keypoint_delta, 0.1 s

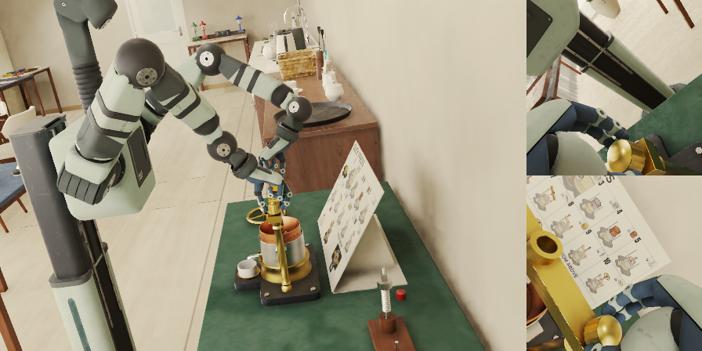R -53 498 1135, -1 100 0, 98 1 18, 28, tips 13 19 105, 20 60 105, 5 60 105, -9 36 47. L -49 499 1334, 0 100 0, 97 0 23, 28, tips 12 -18 104, 21 -58 105, 5 -59 105, -9 -37 47. Base. Camera 759, -5 34 94, 99 15 0

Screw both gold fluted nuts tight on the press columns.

R499499499496500473507499528t499492500i500508500m500509500r500498505 L500500501503499527495499472t501508500i499492500m500492500r500503505 B500500500
